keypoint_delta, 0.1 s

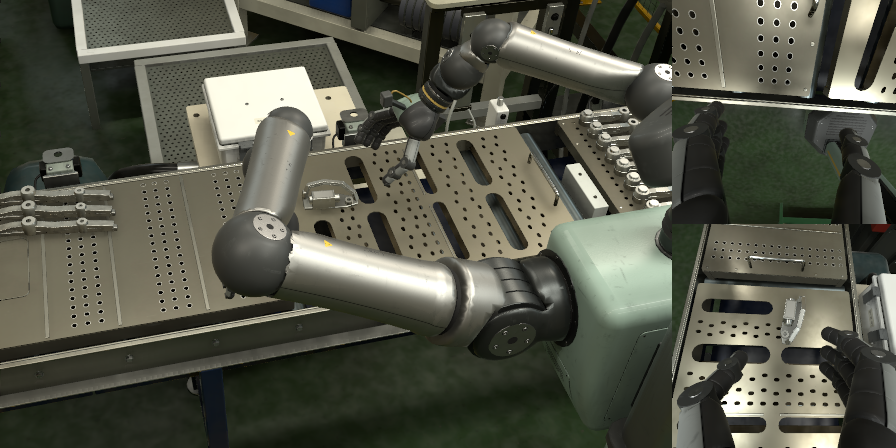R 117 1108 1295, -58 81 -13, -34 -10 94, 84, tips 0 -52 145, 23 50 147, 0 50 147, -23 50 147. L -71 1127 1017, 0 100 0, 97 0 25, 126, tips 0 76 145, 23 -74 147, 0 -74 147, -23 -74 147. Camera 1347, 2 70 71, 100 -3 0

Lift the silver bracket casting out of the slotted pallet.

R488510496483491499502497515t500500500i500500500m500500500r500500500 L500500500500501500500500500
